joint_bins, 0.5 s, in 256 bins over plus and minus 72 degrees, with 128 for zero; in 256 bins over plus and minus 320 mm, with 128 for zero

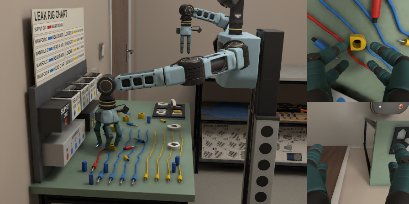R joints 54 117 -26 128 -58 103 114, 273 -387 287, 0 0 -100, 0 100 0, 112, tips 19 -66 131, 19 66 131, -19 66 131, -19 -66 131. L joints 80 52 -88 48 -91 81 128, 560 478 38, 0 0 -100, -66 75 0, 35, tips 19 27 130, 19 -25 130, -19 -25 130, -19 25 130. Torso joints 709. Base. Camera 307 1785 542, 6 -97 -25, -100 -7 2

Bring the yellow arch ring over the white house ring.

128 128 128 128 128 128 128 255 128 128 128 128 128 128 128 128 128 128 128 128 127 128 128 128 128 127 128 98 128 129 128 128 126 128 128 126 128 128 130 128 128 128 128 128
